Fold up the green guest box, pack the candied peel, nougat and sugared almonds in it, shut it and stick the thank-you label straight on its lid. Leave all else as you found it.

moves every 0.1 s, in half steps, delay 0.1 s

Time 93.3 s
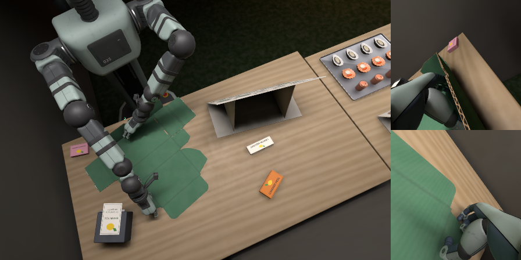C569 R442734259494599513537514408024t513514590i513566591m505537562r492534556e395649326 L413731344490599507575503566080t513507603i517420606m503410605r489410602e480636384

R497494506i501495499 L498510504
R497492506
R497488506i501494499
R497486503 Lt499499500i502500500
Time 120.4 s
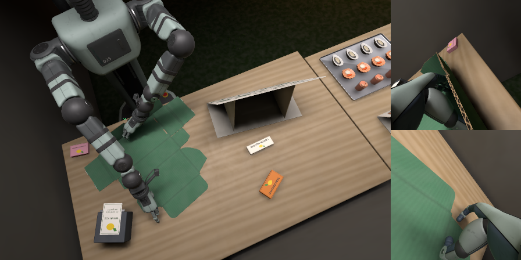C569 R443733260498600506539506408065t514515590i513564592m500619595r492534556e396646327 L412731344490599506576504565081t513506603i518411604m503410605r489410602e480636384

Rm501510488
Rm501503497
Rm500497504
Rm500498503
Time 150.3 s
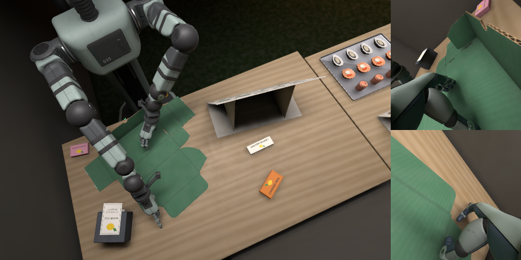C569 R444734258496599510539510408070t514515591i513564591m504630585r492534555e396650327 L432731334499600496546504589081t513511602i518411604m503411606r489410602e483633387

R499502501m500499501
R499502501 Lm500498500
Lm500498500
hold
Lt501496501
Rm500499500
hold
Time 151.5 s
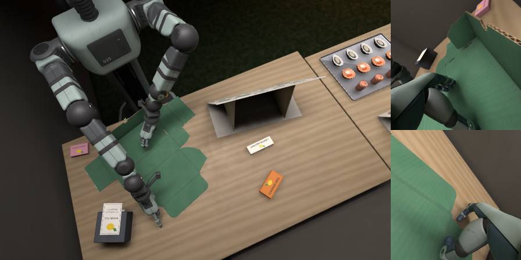C569 R444734259496599509539510408069t514515591i514564591m503629585r492534555e396651327 L432731334500600497546503589081t513510602i518411604m503410605r489410602e483633387

R495502507
R495502507m501499501
R495502507
R495502507
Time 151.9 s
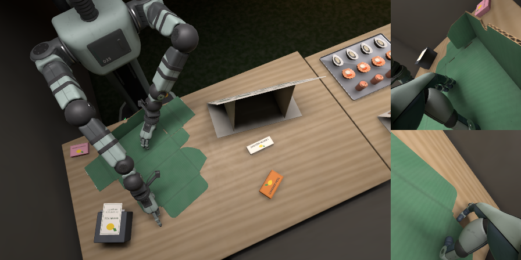C569 R444734260496599509539510408069t514515591i513564591m504629586r492534555e396649327 L432731334500600497546503589081t513510603i518411604m503410605r489410602e483633387

R497502506m500499501
R497502506
R495502507m499499501
Rm499500501
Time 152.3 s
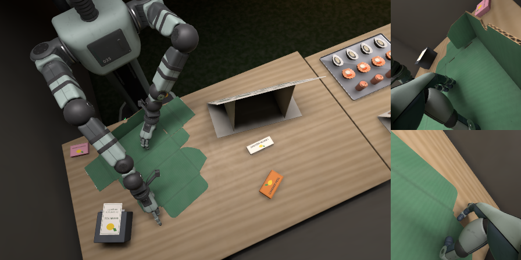C569 R444734260496600509539510408070t514515591i513565591m504628586r492534555e396647327 L432731334500600497546503589081t513510603i518411604m503410605r489410602e483633387

Rm499500500
hold
hold
Rm500500499
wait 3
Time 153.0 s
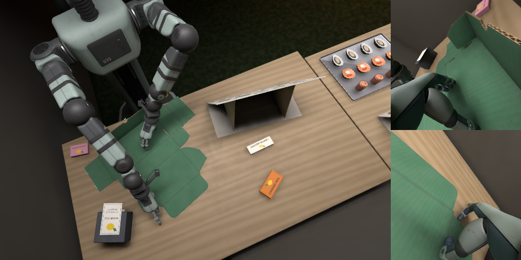C569 R443734261496600509539510408070t514515591i513567591m503628586r492534555e396647327 L432731334500600497546503589081t513510603i518411604m503410605r489410602e483633387

hold
R496502504503502500500
hold
R497502506503502503500
R497500506
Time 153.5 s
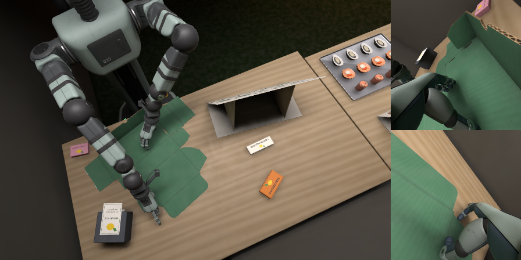C569 R443734261496599510538511408071t514515591i513567592m503628585r492534555e396647327 L432731334500600497546503589081t513510603i518411604m503410605r489410602e483633387

R497500506504500502500
R497498503 Lm500499500
R497496503504500502500
R497492503
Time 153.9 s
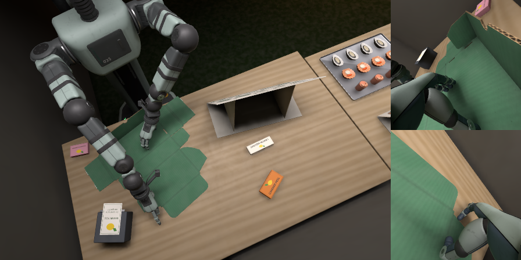C569 R443734261495599512538513408071t514515591i513568592m503628585r492534555e396647327 L432731334500600497546503589081t513510603i518411604m503410605r489410602e483633387

R497488503504500502500
R497486503504500502500
R497482503504500502500
R497480503504500502500
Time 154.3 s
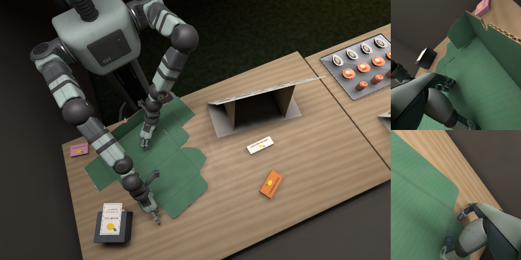C569 R443731261494599515538516409071t514515591i513569592m503628585r492534555e396646327 L432731334500600497546503589081t513511602i518411604m504410605r489410602e483633387

R498480504504500502500 Lm500499501
R498482504504500502500
R498488504
Lt500496501m499499501
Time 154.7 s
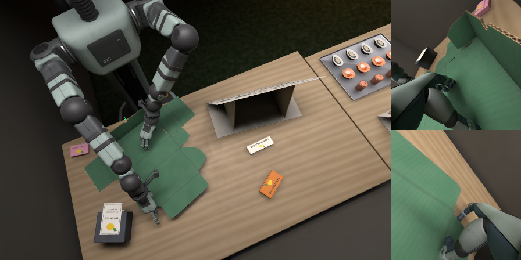C569 R443728262493598517537519409072t514515591i513569592m503628585r492534555e396644327 L432731334500600497546503589081t513511603i518411604m504410605r489410602e483633387

hold
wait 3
Rm500486512
Rm500484514
Rm500483513
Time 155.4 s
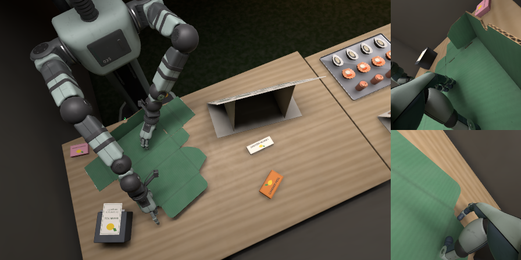C569 R443727262493598518537519409070t514515591i513569592m503626587r492534555e396644327 L432731334499600496546503589081t513511603i518411604m503411605r489410602e483633387

Rm499482510
Rm499481509
Rm500481507
Rm501480505 Lm500498500
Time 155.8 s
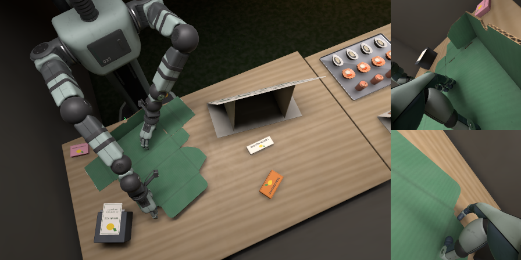C569 R443727262493598518537519409059t514515591i513569592m502603603r492534555e396644327 L432731334499600496546503589081t513511603i518411604m503410605r489410602e483633387

Rm501480503
Rm501480502
Rm501480500
Rm501481498
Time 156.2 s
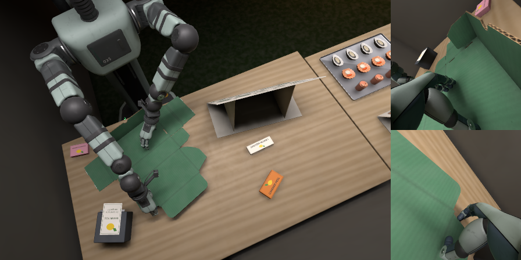C569 R443727262493598518537519409048t514515591i513569592m502582608r492534555e396644327 L432731334500600497546503589081t513511603i518411604m503410605r489410602e483633387

Rm501483497
hold
Rm502484495
Rm502482494
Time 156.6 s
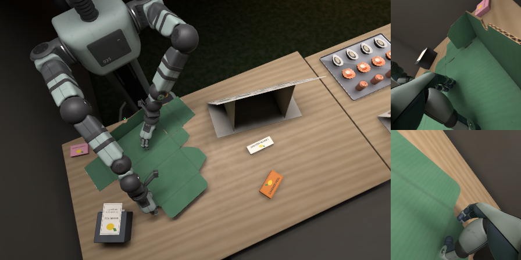C569 R443727261493598518537519409039t514515591i513568592m502564607r492534555e396644327 L432731334500600497546503589081t513511603i518411604m503410605r489410602e483633387

Rm502483493
R498500507m501483492
Rm501488495
Rm501492498
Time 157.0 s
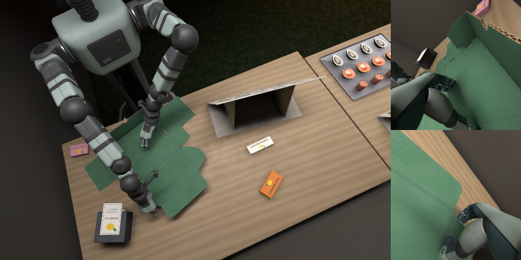C569 R443727261493598517537519409033t514515591i514566591m504554603r492534555e396644327 L432731333500600497546503589081t513511603i518411604m504410605r489410602e483633387

Rm501505504
Rm500515506
Rm499517506
Rm499509503
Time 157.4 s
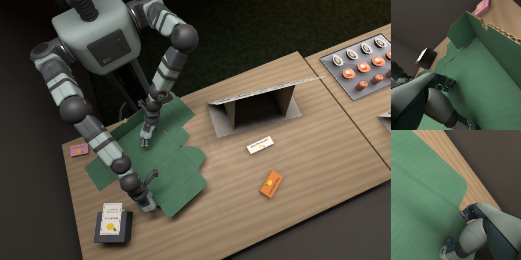C569 R443727262493598518537519409030t514515591i514565592m504550603r492534555e396643327 L432731334500600497546503589081t513510603i518411604m503410605r489410602e483633387

Rm500502500
Rm500498499
hold
hold
Lm499499500
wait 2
Lm499499501
hold
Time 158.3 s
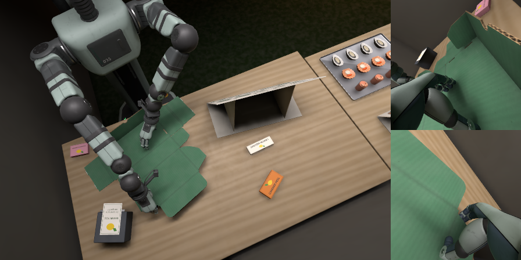C569 R443727262493598518537519409034t514515591i514565592m503557605r492534555e396643327 L432731334500600497546503589081t513510603i518411604m503410605r489410602e483633387

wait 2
R497496503
R494492505
R494486505
R494482505
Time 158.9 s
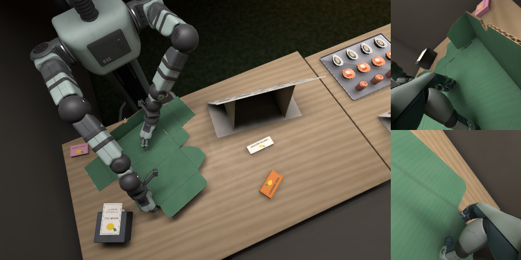C569 R443726262493598518537519409034t514515591i514565592m503557605r492534555e396642327 L432731334499600497546503589081t513510603i518411604m503410605r489410602e483633387

R496480504
R496482504
R496484504 Lm500499500
R496486504
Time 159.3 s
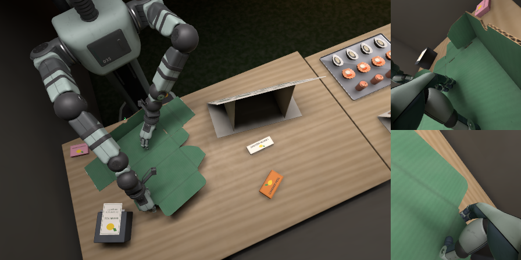C569 R442722263493598518537519409034t514515591i514565592m503557605r492534555e395638328 L432731334499600497546503589081t513510603i518411604m503410605r489410602e483633387

hold
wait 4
Lt500496500
hold
R499496501 Lm500499501
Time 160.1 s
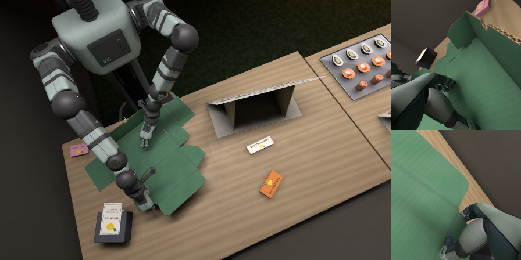C569 R441721264493598518537519409034t514515591i514565592m503557605r492534555e395636328 L432731334500600497546503589081t513510602i518411604m503410605r489410602e483633387

R497492503 Lt500495501
R496488504
R494484505
R494482505
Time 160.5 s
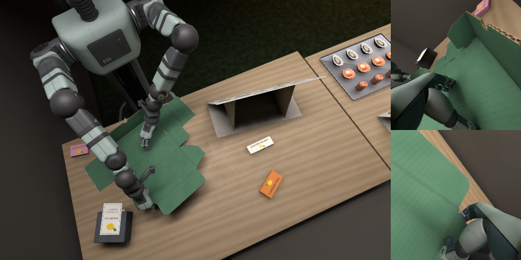C569 R441719264492598518537519409034t514515591i514565592m503557606r492534555e394634328 L432731334500600497546503589081t513510602i518411604m504410605r489410602e483633387

R493482507
R493484507
R494486505
R496492504 Lm499500500
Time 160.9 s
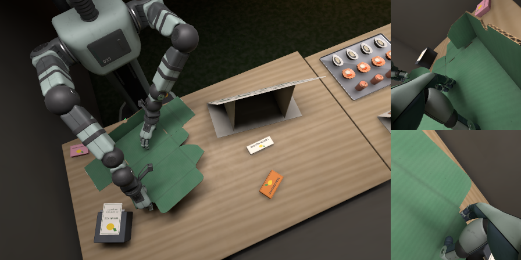C569 R440716265493598518537519409034t514515591i514565592m503557606r492534555e393630329 L432731334499600497546503589081t513510602i518411604m504410605r489410602e483633387

hold
hold
hold
Lt501495501
hold
hold
hold
Lm500501501
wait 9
R497494503
R496490504
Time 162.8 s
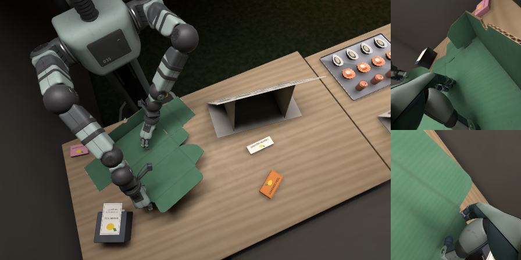C569 R440715266493598518537519409034t514515591i514565592m503557606r492534555e393629329 L432731334500600497546503589081t513510602i518411604m503410605r489410602e483633387

R493486507
R491482511 Lt500495501
R491480511 Lm499502501
R491480511
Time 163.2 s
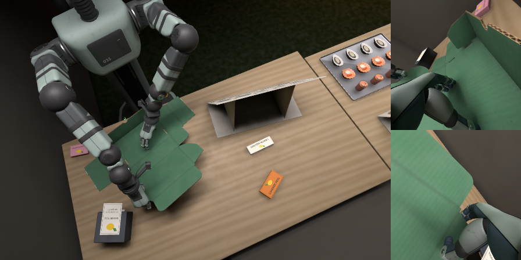C569 R439713267493598518537519409034t514515591i514565592m503557606r492534555e392625330 L432731334500600497546503589081t513510602i518411604m504410605r489410602e483633387

R491480511
R491480511
R490484510
R490484510500498500500
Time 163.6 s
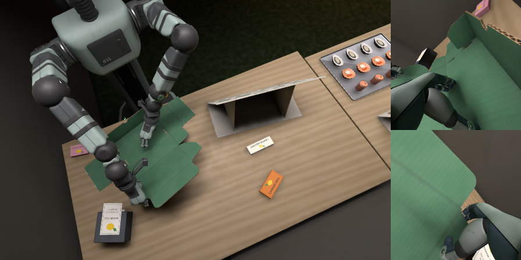C569 R437709269493598518537519409034t514515591i514565592m503557606r492534555e390621331 L432731334500600497546503589081t513510602i518411604m503410605r489410602e483633387

R490486510
R493488507500498500500 Lm500502502
R496494504
Rm501499499
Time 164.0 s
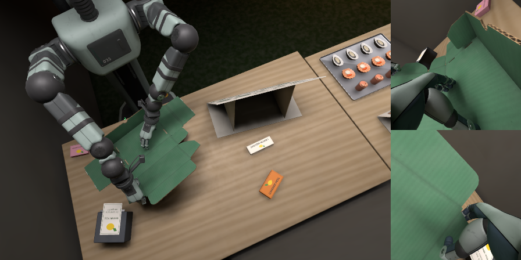C569 R436706271492598518538519410034t514515591i514565592m503557606r492534555e389617332 L432731334500600497546503589081t513510602i518411604m503410605r489410602e483633387

Rm502498499
Rm502498498
Rm502497499 Lm499501500
hold
Rm500498500
R499498501
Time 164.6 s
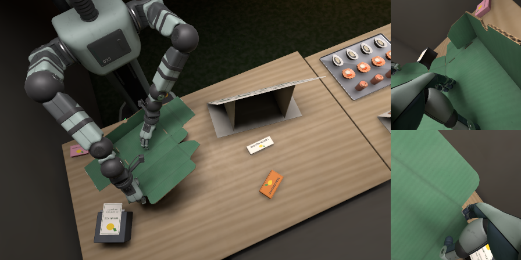C569 R435706271492598518539519410034t514515591i514565591m504556605r492534555e388617332 L432731333499600496546504589081t513510602i518411604m503411606r489410602e483633387

Rm499499500
Rm499499500 Lm500501501
Rm499500500
R496496504 Lt501496501
R493492507500498500500m501500500
R488486511
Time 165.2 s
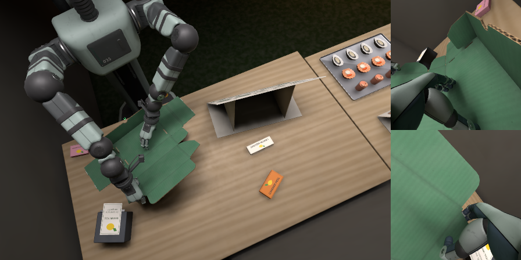C569 R435705271492598518539519410034t514515591i514565591m502557605r492534555e388616333 L432731333499600497546503589081t513510602i518411604m503410605r489410602e483633387

R487482515500498500500m503499500
R485480516500498500500m503498499
R485482516500498500500
R485482516499498499500m501497498
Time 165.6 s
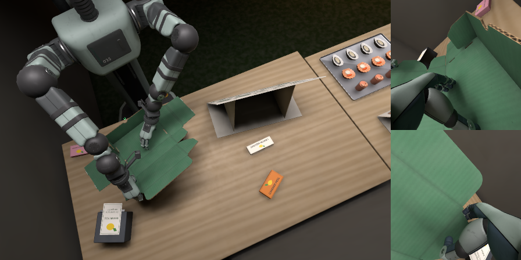C569 R433702274492598517540519410034t514515591i514565592m504558606r492534555e386612334 L432731333499600497546503589081t513510602i518411604m503411605r489410602e483633387

R487484515499498499500m500496498
R487486512m499495498 Lm499500500
R490490510500498500500m499495498
R493494507m498495499
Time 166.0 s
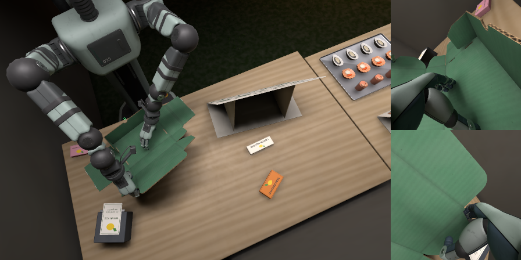C569 R430699276493598517542518411034t514515591i514565591m504557605r492534555e383607336 L432731333500600497546503589081t513510602i518411604m503411605r489410602e483633387

Rm499495499
hold
Rm501495499
Rm502494499
Rm503494498
Rm503494498
Rm503494497 Lm500500501
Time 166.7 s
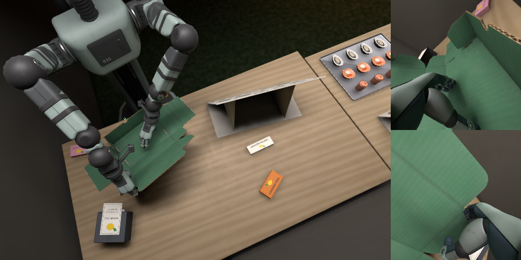C569 R429698277493598516542518411033t514515591i514564591m504556606r492534555e382606337 L432731333500600497546503589081t513510602i518411604m503410605r489410602e483633387

R499502501m502494497
Rm500495497
R499500501500500500500m499496497
R495498507m498496498
R491494511497498500500m498496498
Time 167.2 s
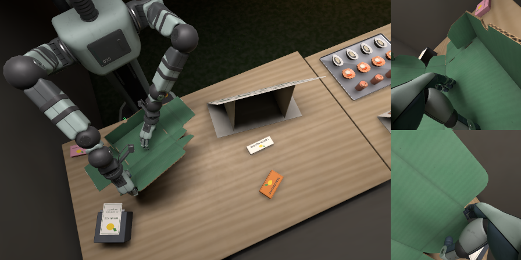C569 R429698277493598516542518411033t514515591i515564591m505556605r492534555e382606337 L432731333500600497546503589081t513510602i518411604m503410605r489410602e483633387

R487490515496496498500m498496499
R481488518497496497500
R479488519497496497500m500495500
R479490519497496500500m502493499
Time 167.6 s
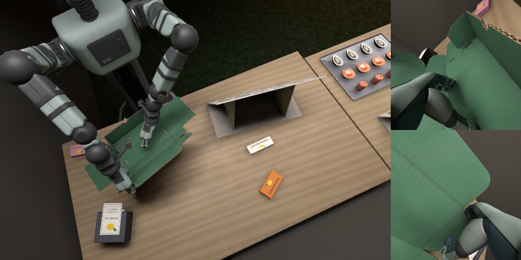C569 R427696279494599513544515412034t514515591i514564591m502558605r492534555e380602339 L432731333500600497546503589081t513510603i518411604m504410605r489410602e483633387

R481490520497498500500m503491499
R482492519499498499500m504489497
R484494518499498499500m503487496
R488498514m502486494 Lm499500500
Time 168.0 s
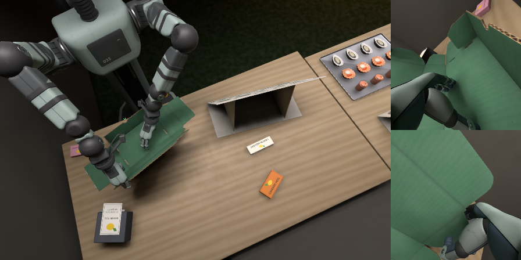C569 R424693283494599510546512412034t514515591i514564591m503559607r492534555e376598341 L432731333500600497546503589081t513510603i518411604m504410605r489410602e483633387

R493502510500500500500m500487494
R497504506m499488494
Rm498489494 Lm499501501
hold
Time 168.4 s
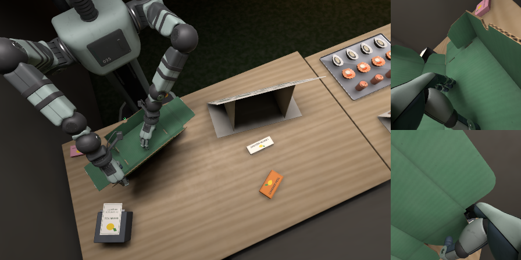C569 R422692284495600508547510412033t514515591i515563591m505557606r492533555e375597343 L432731333500600497546503589081t513510603i518411604m504410605r489410602e483633387

Rm499490494
Rm499489494
hold
Rm501488495
Rm503487495
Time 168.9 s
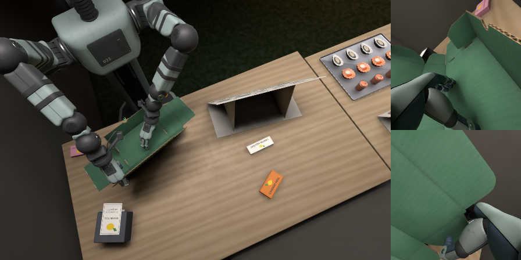C569 R422692284495600508547510412034t514515591i514564591m501557605r492533554e375597343 L432731333500600497546503589081t513510603i518411604m504410605r489410602e483633387

Rm503486496 Lm498501501
Rm503486496
Rm502486496
Lt501496500
Lm499501501
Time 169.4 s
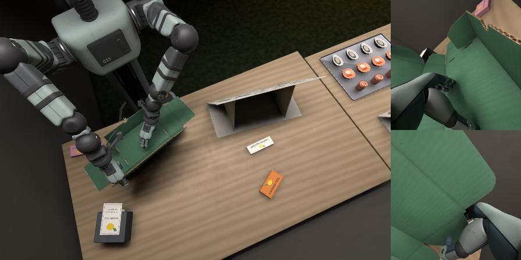C569 R422692284495600508547510412033t514515591i515563591m505556606r492533554e375597343 L432731334500600497546503589081t513510603i518411604m503410605r489410602e483633387

Rm499490495
Rm498492495 Lt501496501
Rm497494495
Rm498496496
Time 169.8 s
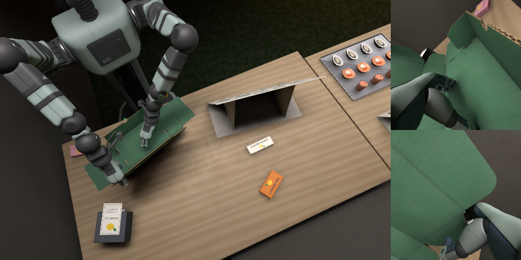C569 R422692284495600508547510412032t514515591i514564591m503555605r492533555e375597343 L432731334500600497546503589081t513510602i518411604m503410605r489410602e483633387

Rm499497497
R497506508501498499500m500498498
R494502511496498496500m502497500
R491500517492500491500m504496501 Lm499501500
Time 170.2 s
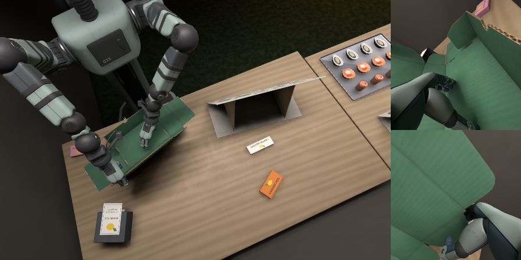C569 R422692284496600508547509412034t514515591i514564591m501558604r492534555e374596343 L432731333499600497546503589081t513510602i518411604m503410605r489410602e483633387

R486498521489500488500m504494502
R484496523485500487500m504493501
R482494528485500487500m503492500
R480496529484500485500m502492497
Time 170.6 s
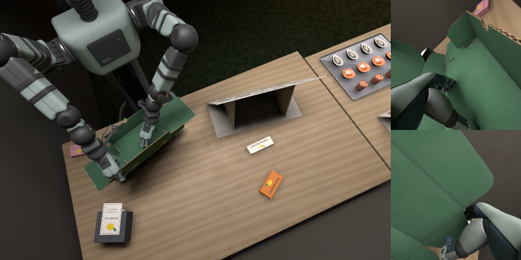C569 R419690288505600497548495412033t514515591i515563591m505557607r492534556e370593345 L432731333500600497546503589081t513510602i518411604m503410605r489410602e483633387

R479496530484500485500m500494496
R478498532484500485500m498498497
R476500533485500484500m496501497 Lt502496501m500501501
R476500533485500484500m495502497
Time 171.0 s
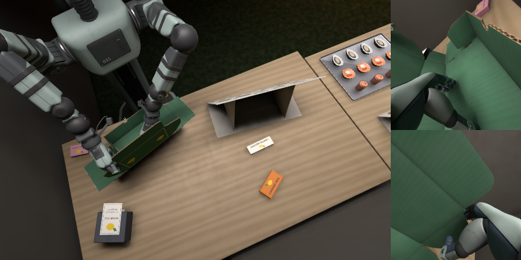C569 R415689293515598485546479414033t514515591i515564591m504557606r492534556e365590348 L432731333500600497546503589081t513510602i518411604m503410605r489410602e483633387

R478502532485500487500m496501497
R479504528486500488500m499499497
R482504522488500490500m502496499
R488504514493500493500m505492501 Lm499501501
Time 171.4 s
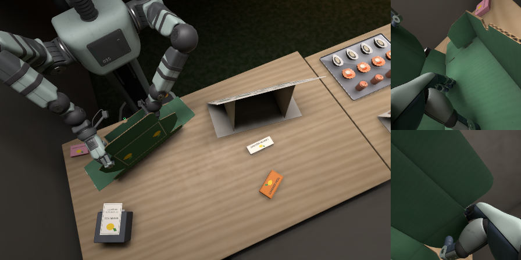C569 R411689298524594475544467416035t514515591i513564591m500560604r492534556e360590347 L432731333500600497546503589081t513510602i518411604m504410605r489410602e483633387

R495502507497500497500m505491502
Rm504491502
Rm503490500
Rm502490498
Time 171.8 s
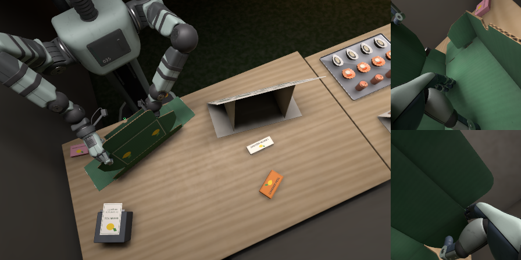C569 R409689300527592471543462418033t514515591i515563591m504557607r492534555e359590346 L432731333500600497546503589081t513510602i518411604m504410605r489410602e483633387

Rm501491495
Rm499496496
Rm498501497
Rm496503497
